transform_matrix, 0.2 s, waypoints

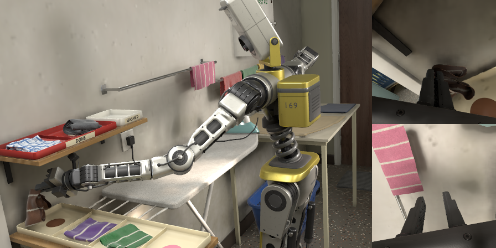R 424 -402 1089, 100 1 8, 8 0 -100, 30. L 604 664 1021, 94 23 -24, -5 -62 -78, 3. Base. Camera -566 1483 1513, 55 -80 -24, -84 -54 -10
right matrix: 0.007 0.084 0.996 0.424 -1.000 0.000 0.007 -0.402 0.001 -0.996 0.084 1.089; gripper: 0.030
left matrix: 0.326 -0.050 0.944 0.604 -0.748 -0.624 0.226 0.664 0.577 -0.780 -0.241 1.021; gripper: 0.003
base: 0.000 0.000 0.000

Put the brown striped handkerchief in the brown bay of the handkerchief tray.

right matrix: 0.005 0.087 0.996 0.423 -1.000 0.005 0.004 -0.401 -0.004 -0.996 0.087 1.089
left matrix: 0.354 -0.020 0.935 0.605 -0.633 -0.741 0.224 0.665 0.688 -0.671 -0.275 1.018; gripper: 0.006
base: 0.001 0.000 0.000
